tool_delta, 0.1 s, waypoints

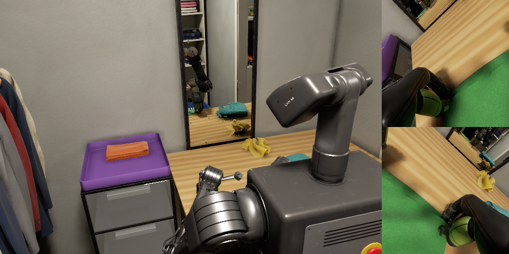R 250 764 1008, -1 100 2, -26 -2 97, 5, tips 16 40 122, 21 59 125, 4 61 125, -13 56 122, -27 58 109. L 39 763 978, 0 100 2, 16 1 -99, 2, tips 16 -40 124, 21 -57 125, 4 -56 126, -13 -52 122, -27 -53 109. Base. Camera 1580, -2 40 92, 100 6 0

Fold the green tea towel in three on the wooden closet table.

R499499503502500500509t499492502i500503501m500501501r500506500l500506500 L500501503498499500505t499504500i500499500m500498500r500493499l500496500 B500501500
